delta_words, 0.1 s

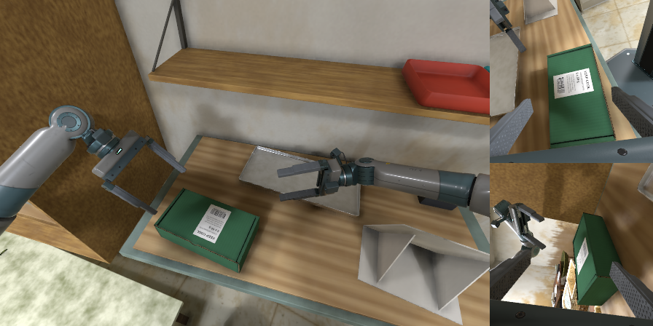R 118 538 417, -98 17 -9, 16 98 8, 128. L -213 477 361, 66 74 -15, -40 17 -90, 128. Base. Head 0 46. Camera 1540, 0 72 69, 100 0 0

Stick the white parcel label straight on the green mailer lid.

R right 0 L left 5 up 5 tipright 1 B500500500
